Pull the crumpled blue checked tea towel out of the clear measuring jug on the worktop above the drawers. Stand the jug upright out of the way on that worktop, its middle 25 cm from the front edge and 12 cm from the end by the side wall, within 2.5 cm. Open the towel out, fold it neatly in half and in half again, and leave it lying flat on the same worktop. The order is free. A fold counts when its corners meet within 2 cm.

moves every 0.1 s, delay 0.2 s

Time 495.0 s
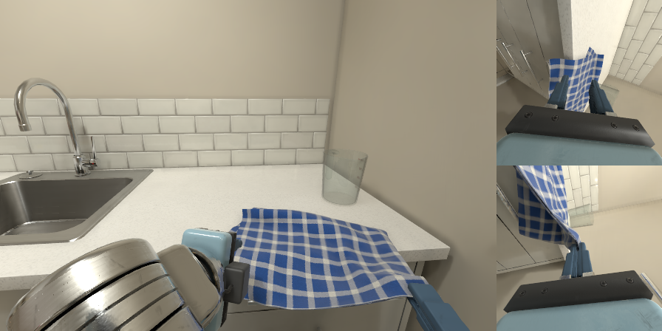C517 R555560304512491599499400491003e588568177 L492555318521554581513416553031e437588268

L534488521490504503483e525462499
L539494522491504503500e525464507
L541499522491504503500
L543502522491504503500
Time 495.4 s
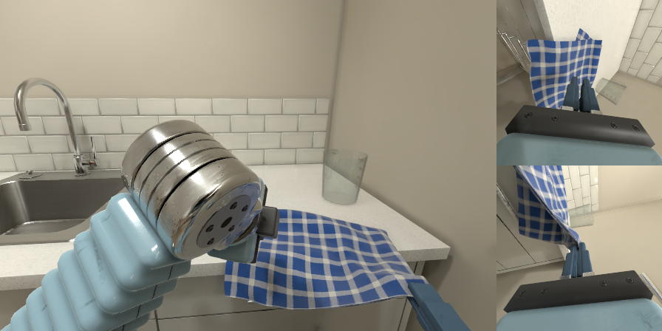C517 R555560304512491599499400492003e588568177 L505549326523567571520425563000e447572267

L544502521491504503500
L543504520491505503500
L542506519491505503500
L541509517492504503500
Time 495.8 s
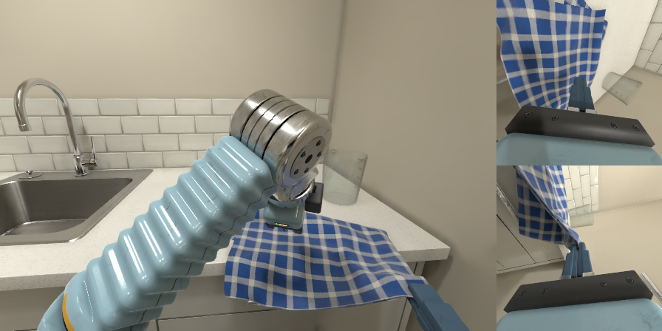C517 R555560304512491599499400492003e588568177 L522550335523576560527435571000e458560277

L539510515493504503500
L537513513493505503500
L534515512493505503500
L528517509495504502500
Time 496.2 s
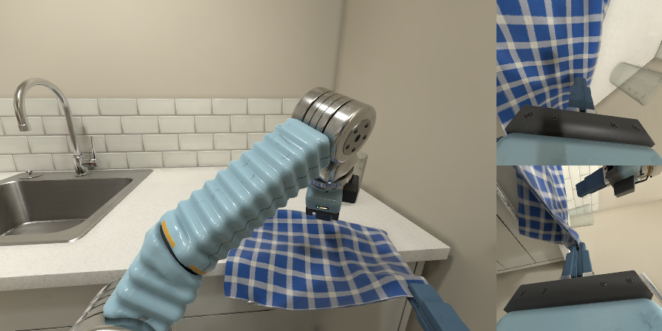C517 R555560304512492599499400492003e588568176 L539555342522584549535446576000e470553286

L522517505497504501500
L514516502498503501500
L508514500499502500500
L503511499
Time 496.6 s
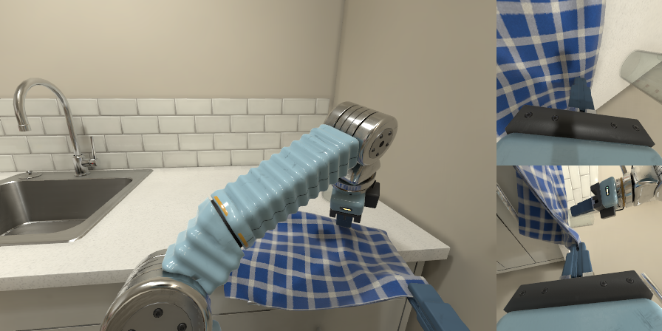C517 R555560304512492599499400492003e588568176 L550562346522588542541453578000e475551291

L500506499500501500500
L500502499
hold
hold
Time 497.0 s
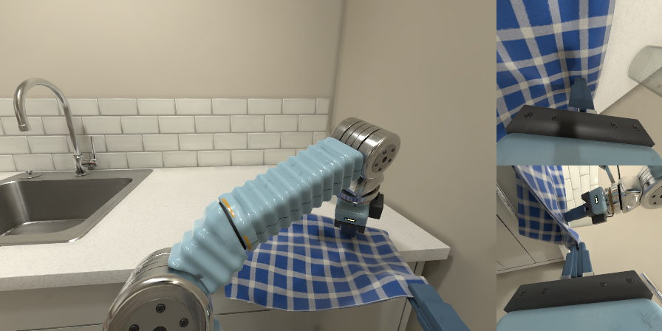C517 R555560304512492599499400492003e588568176 L551567346522588541543453578000e474551291

hold
hold
hold
L498498498
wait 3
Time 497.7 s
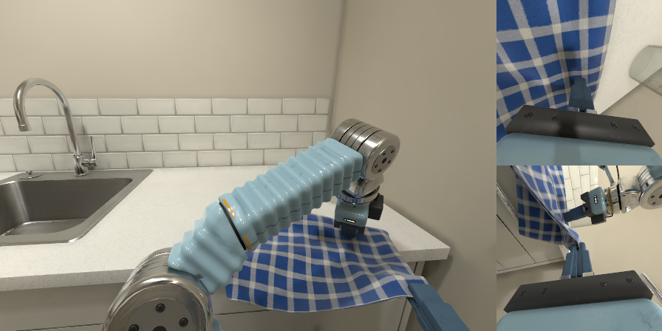C517 R555560304512492599499400492003e588568176 L551567346522588541543453577000e474551291

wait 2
L499500499
L499501499
L499501499
L499501499
L499502499
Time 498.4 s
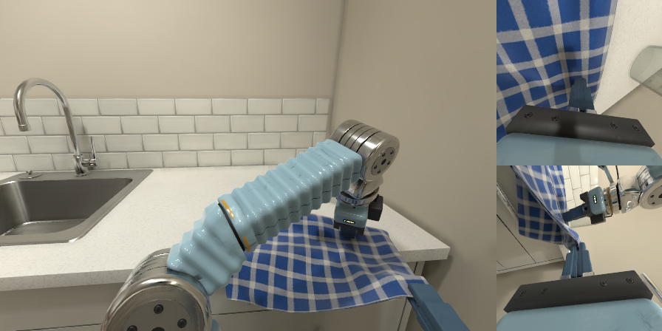C517 R555560304512492599499400492003e588568176 L551567346522588541543453577000e473551291

L499502499
L499502499
L499502499
L499498499
